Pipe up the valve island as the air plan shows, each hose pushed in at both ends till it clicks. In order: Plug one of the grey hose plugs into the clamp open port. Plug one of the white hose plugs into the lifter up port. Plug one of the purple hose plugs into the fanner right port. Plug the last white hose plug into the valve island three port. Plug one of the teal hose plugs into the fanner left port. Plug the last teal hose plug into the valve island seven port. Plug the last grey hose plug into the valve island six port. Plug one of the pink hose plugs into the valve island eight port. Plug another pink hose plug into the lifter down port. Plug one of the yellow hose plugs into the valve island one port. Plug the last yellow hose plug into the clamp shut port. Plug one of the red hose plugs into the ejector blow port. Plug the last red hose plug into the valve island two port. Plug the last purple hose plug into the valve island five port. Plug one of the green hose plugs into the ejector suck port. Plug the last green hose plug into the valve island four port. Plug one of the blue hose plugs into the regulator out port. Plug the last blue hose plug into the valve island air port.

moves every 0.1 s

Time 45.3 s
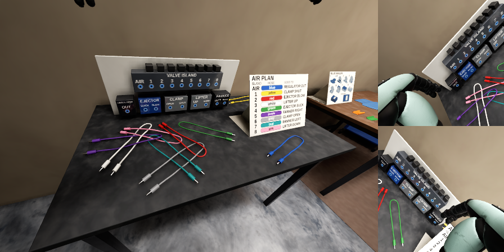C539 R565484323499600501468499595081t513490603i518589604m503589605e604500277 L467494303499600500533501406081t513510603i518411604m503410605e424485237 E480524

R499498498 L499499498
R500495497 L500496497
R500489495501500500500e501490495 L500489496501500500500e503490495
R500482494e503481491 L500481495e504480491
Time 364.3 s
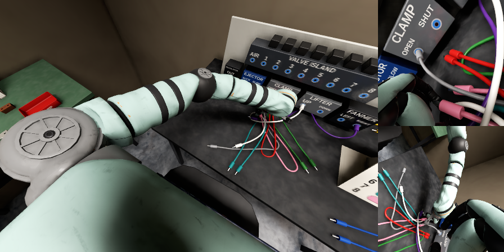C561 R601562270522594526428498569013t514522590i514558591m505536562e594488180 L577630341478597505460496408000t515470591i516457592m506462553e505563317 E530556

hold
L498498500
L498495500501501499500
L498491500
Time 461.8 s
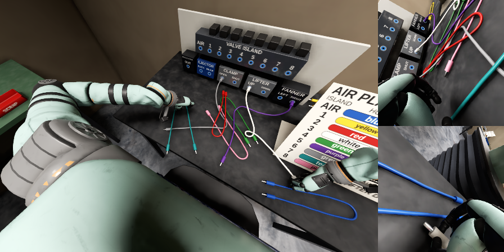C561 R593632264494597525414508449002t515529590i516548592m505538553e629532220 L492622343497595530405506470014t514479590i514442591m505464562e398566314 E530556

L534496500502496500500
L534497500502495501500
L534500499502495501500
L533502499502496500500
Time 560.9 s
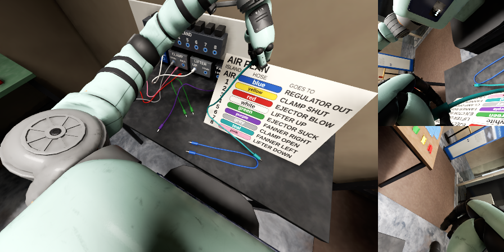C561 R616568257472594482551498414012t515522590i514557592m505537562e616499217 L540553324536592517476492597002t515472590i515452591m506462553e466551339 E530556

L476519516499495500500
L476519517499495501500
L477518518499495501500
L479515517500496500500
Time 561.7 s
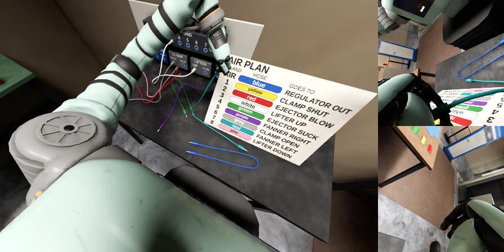C561 R616568257472594482551498414012t515522590i514557592m505537562e616499217 L525566337534592518465494594002t515472590i515452591m506462553e447564338 E530556

L498499500
hold
hold
hold
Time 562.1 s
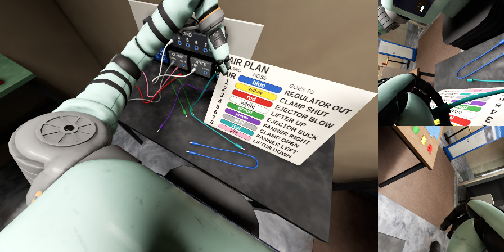C561 R616569257472594481551498414012t515522590i514557592m505537562e616499217 L524566338534592519465494594002t514472590i516452591m506462553e447563338 E530556

hold
L500499499
hold
L500498498
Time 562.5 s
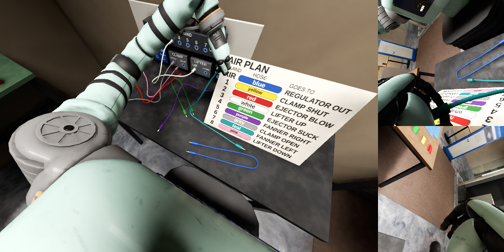C561 R616569257472594481551498414012t515522590i514557592m505537562e616499217 L525567338534592519465494594002t514472590i516452591m506462553e447563338 E530556

hold
hold
hold
L499499500
L495503504500497499500
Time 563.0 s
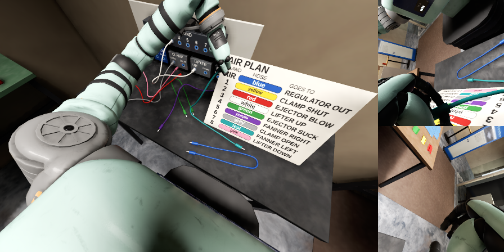C561 R616569257472594482551498414012t515522590i514557592m505537562e616499217 L525567338534592519465494593002t514472590i516452591m506462553e447563338 E530556

L491508509500495498500e492513496
L487514514500493498500e489518494
L485518518500491498500
L485520519499491498500
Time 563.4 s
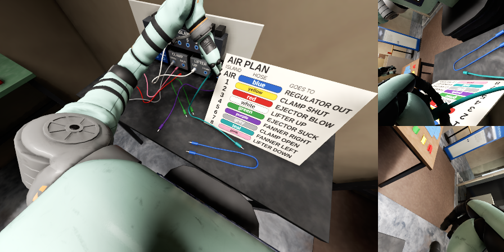C561 R616568257472594482551498414012t515522590i514557592m505537562e616499217 L519574345534591522454496589002t514472590i516452591m506462553e441570335 E530556

L486521520499490498500
L488521520500490498500
L491522519500490498500
L494523519500489497500t503485493
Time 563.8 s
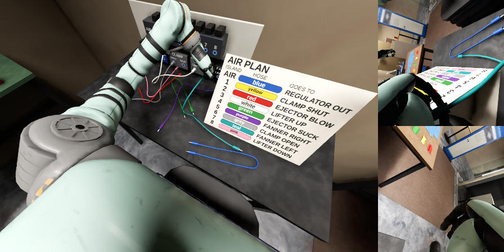C561 R616568257472594482551498414012t515522590i514557592m505537562e616499217 L515584354534590526440499580002t514472590i516452591m506462553e436579331 E530556

L496524519501489497500e501523488
L499524518502489497500e505524488
L502525517503490496500e507524487
L504524518505490496500e509523487
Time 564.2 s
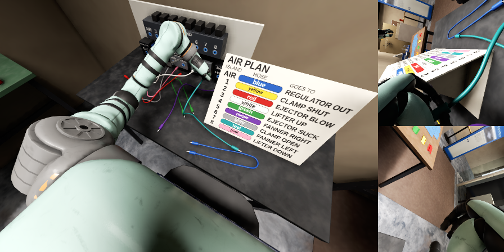C561 R616568257472594482551498414012t515522590i514557592m505537562e616499217 L515596363534588534428501570002t514472590i516453591m506462553e437589325 E530556

L506523518506490496500e511521487
L506523517505491496500e513519487
L506524518505491497500
L507525517506491497500
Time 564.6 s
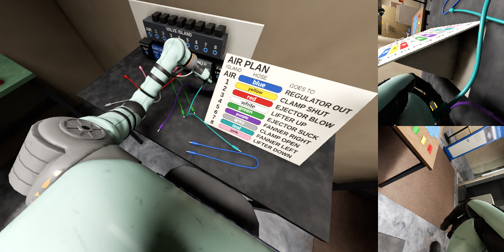C561 R616568257472594482551498414012t515522590i514557592m505537562e616499217 L517608372533583545419500559002t514472590i516453591m506462553e442597320 E530556

L507525515506491496500
L507525513506492496500
L506526511506493496500
L505525508506496496500
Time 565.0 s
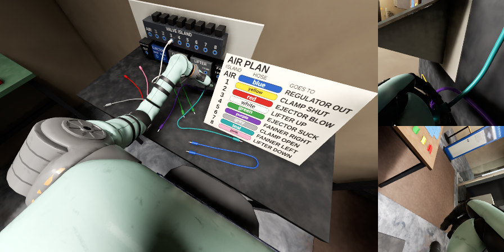C561 R616568257472594481551498414012t515522590i514557592m505537562e616499217 L520620379532578554413501550002t514472590i516453591m506462553e446604313 E530556

L505523506505499497500
L504517504504500498500
L502511502503500499500
L501505501e506503496
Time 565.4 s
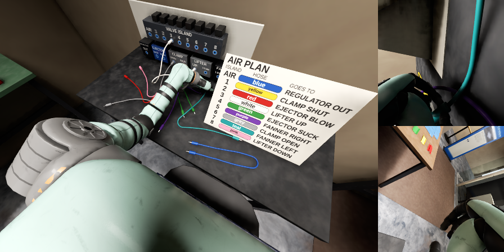C561 R616568257472594482551498414012t515522590i514557592m505537562e616499217 L521627381534574558413500550002t514472590i516453591m506462553e449607310 E530556

hold
hold
hold
L499499499t504485492
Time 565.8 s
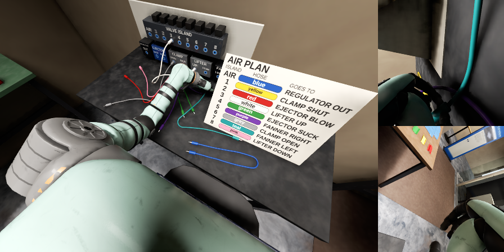C561 R616568257472594482551498414012t515522590i514557592m505537562e616499217 L522627381534574558413500549002t514472590i516453591m506462553e450607310 E530556

hold
hold
hold
hold
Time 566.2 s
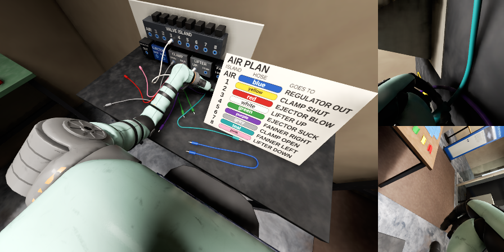C561 R616568257472594481551498414012t515522590i514557592m505537562e616499217 L521627381534574558413500550002t516473590i516453591m506462553e450607309 E530556

hold
hold
hold
hold
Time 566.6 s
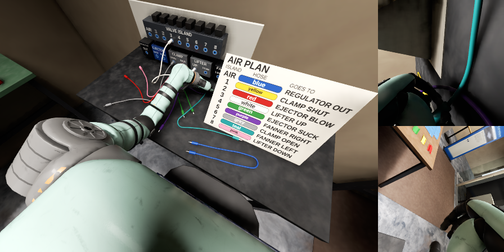C561 R616568257472594481551498414012t515522590i514557592m505537562e616499217 L521627381534574558413500550002t516473590i516453591m506462553e450607310 E530556

hold
hold
hold
L500500499
L500502499t501488495i502512493
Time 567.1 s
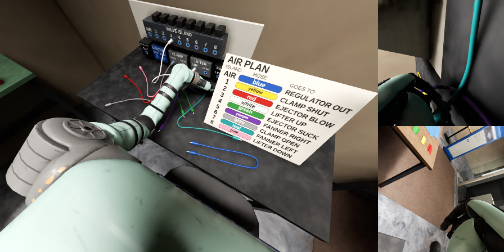C561 R616568257472594481551498414012t515522590i514557592m505537562e616499217 L522628381534574558413500550002t516473590i516453591m506462553e450607309 E530556

L500503499t501491497i501509495
L500503499t501493498i501507496
Lt501494498i501506497
Lt501495498i501505497
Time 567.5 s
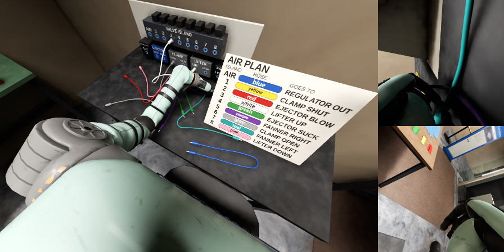C561 R616568257472594481551498414012t515522590i514557592m505537562e616499217 L522629381534574558413500550003t516473591i515453591m506462553e450608309 E530556

Lt500497499i501503498
Lt500498499
Lt499497499i501503499
L499499499t499498499i500502500m500500501
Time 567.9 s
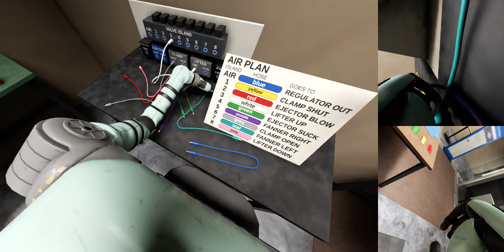C561 R616568257472594481551498414012t515522590i514557592m505537562e616499217 L522629381534574558413500550002t516472590i516453591m506462553e450608309 E530556

Lm500500502
Lt499498499i500503499m500501503
hold
hold
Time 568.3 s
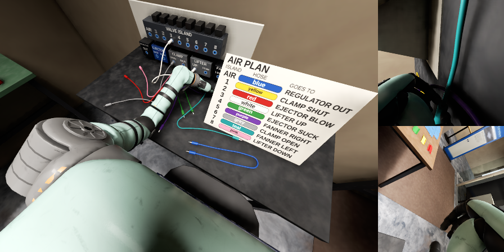C561 R616568257472594481551498414012t515522590i514557592m505537562e616499217 L522629381534574558413500550001t515472590i516453592m506463556e450608309 E530556

L500498500494500503500
L500498500488500507500
L500498500486500508500
L500498500486500508500
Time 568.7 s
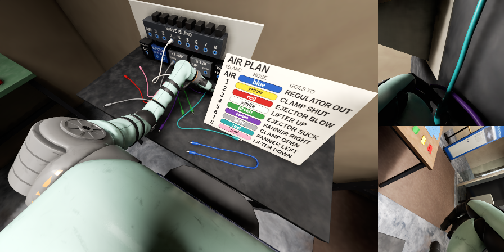C561 R616568257472594481551498414012t515522590i514557592m505537562e616499217 L522630380527584547413501549001t515472590i516454592m506463556e452603315 E530556

L500497500491500505500
hold
hold
hold
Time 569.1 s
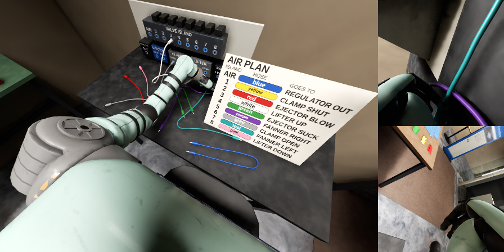C561 R616568257472594481551498414012t515522590i514557592m505537562e616499217 L522630380523589540413501549001t515472590i516454592m506463556e453600318 E530556

hold
Lt501495498i501505498m500500501
Lt501492497i501508496m500499500
Lt501490496i502509495m500499498
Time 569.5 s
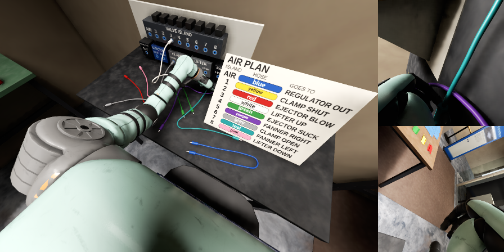C561 R616568257472594481551498414012t515522590i514557592m505537562e616499217 L522630380523589540413501549001t515472590i516454592m506463556e453600318 E530556

Li502509495
Lt501492497i501507496m500500498
Lm500500498
hold
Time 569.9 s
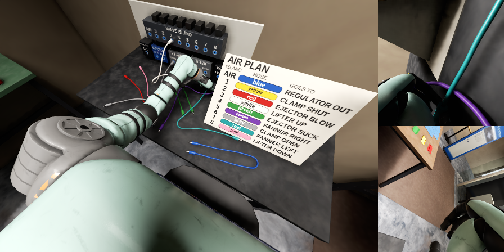C561 R616568257472594481551498414012t515522590i514557592m505537562e616499217 L522630380523589540413501549000t514471590i516455592m506463554e453600318 E530556

hold
L502496500
L505492501
L508489502499500501500
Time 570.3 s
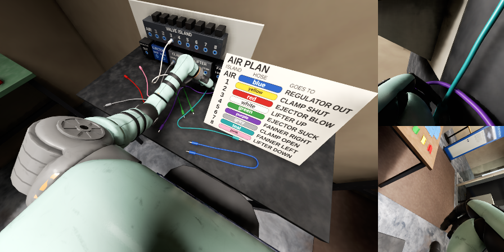C561 R616568257472594481551498414012t515522590i514557592m505537562e616499217 L523628381523589540413501549000t514471590i516455592m506462553e454599318 E530556

L510487504498501501500
L511487504
L510487503499501500500
L507489502
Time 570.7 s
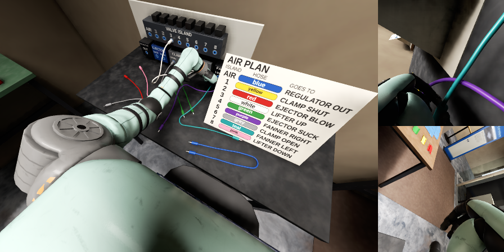C561 R616568257472594481551498414012t515522590i514557592m505537562e616499217 L527624383523590538414501550000t514471590i516455592m506462553e459595322 E530556

L504493501
L502495500500500500500
hold
hold
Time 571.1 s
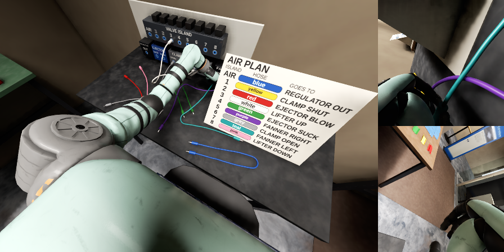C561 R616568257472594481551498414012t515522590i514557592m505537562e616499216 L529622383523590537414501551000t514471590i516455592m506462553e460593323 E530556

hold
L500499500
L501499502
L502499504
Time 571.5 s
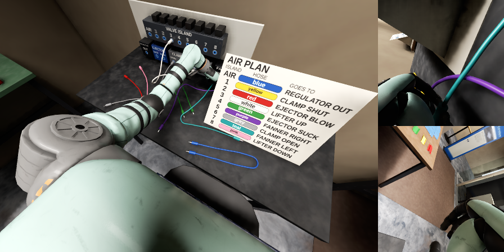C561 R616568257472594481551498414012t515522590i514557592m505537562e616499217 L529622384523590537414501551000t514471590i516455592m506462553e461593323 E530556

L502499504
L502499503
L502499503
L502498503
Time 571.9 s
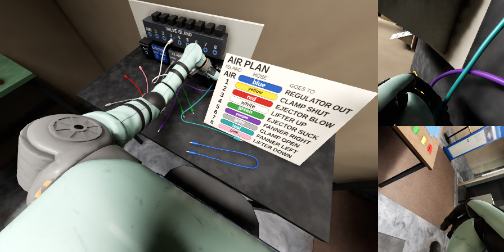C561 R616568257472594481551498414012t515522590i514557592m505537562e616499216 L531623386523590537414501551000t514471590i516455592m506462553e463591324 E530556

L501497503
L501498502
L501499502
L500498502
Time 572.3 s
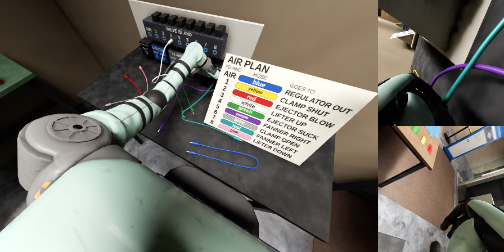C561 R616568257472594481551498414012t515522590i514557592m505537562e616499216 L532623388523590537414501551000t514471590i516455592m506462553e464589325 E530556

L500497501
L500498501
L501498501
L501498501
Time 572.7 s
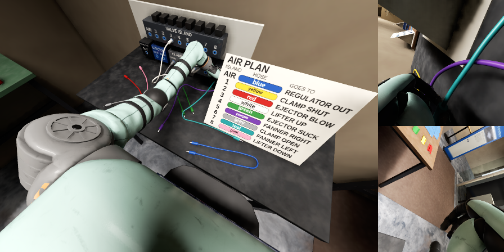C561 R616568257472594481551498414012t515522590i514557592m505537562e616499216 L532622389523590537414501551000t514471590i516455592m506462553e465588326 E530556

L501498502
Lt501491496i502508495
L500498502t501489495i502510494
L500498502t501488494i501511493
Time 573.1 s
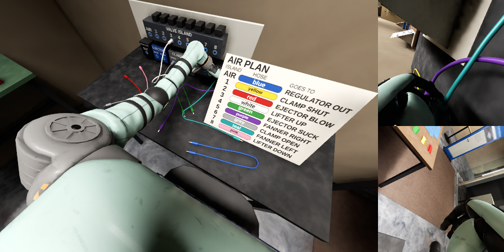C561 R616568257472594482551498414012t515522590i514557592m505537562e616499217 L533622390523590537414501551000t515471590i518455592m506462553e467587327 E530556

Lt501490495i500510494
L500499499t501489495i501511493
L499499498
L499498499
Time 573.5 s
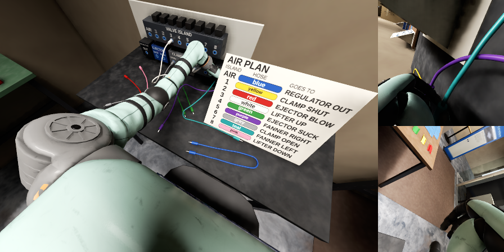C561 R616568257472594481551498414012t515522590i514557592m505537562e616499217 L533622390523590537414501551000t515470590i516455591m506462553e466587327 E530556

hold
hold
hold
Lt501494498i501506497
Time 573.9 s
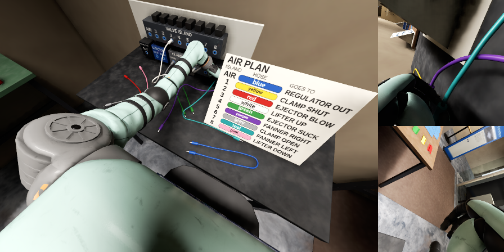C561 R616568257472594482551498414012t515522590i514557592m505537562e616499217 L533622390523590537414501551000t515470590i516455591m506462553e467587327 E530556

Lt501500500i500501500
Lt500501500i500499500
Lt500501499i500499499
Lt500502499i500498499
Lt500503500i500498500
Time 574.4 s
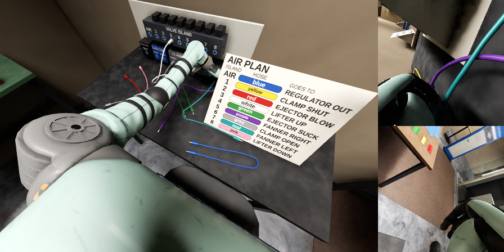C561 R616568257472594481551498414012t515522590i514557592m505537562e616499217 L533622390523590537414501551003t515473590i515453592m506462553e467587327 E530556

Lt499507501i499491500m500501503
Lm500501506
Lt500502500i499495500m500501506
Lt500499500m500500505
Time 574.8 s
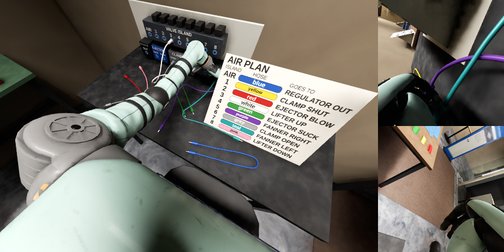C561 R616568257472594481551498414012t515522590i514557592m505537562e616499216 L533622390523590537414501551012t514479591i514444592m506464558e466587326 E530556

L498498497m500500504
L497498495
L496497493
L495497492
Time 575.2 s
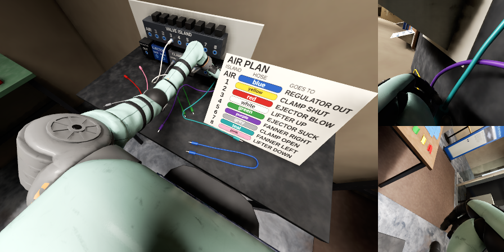C561 R616568257472594481551498414012t515522590i514557592m505537562e616499216 L532622388523590537414501551011t514477591i514444592m506464562e465588326 E530556

L495498492
L496498494
L498499496
L499498498
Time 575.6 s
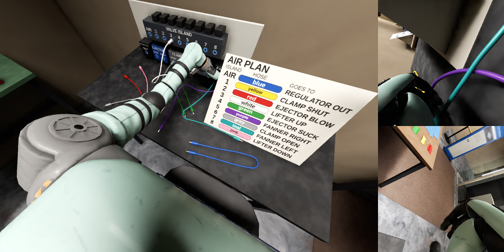C561 R616568257472594482551498414012t515522590i514557592m505537562e616499217 L531622386523590537414501551011t514477591i514444592m506464562e463591324 E530556

hold
L499498499500500501500
hold
hold
Lt501495500i501505500
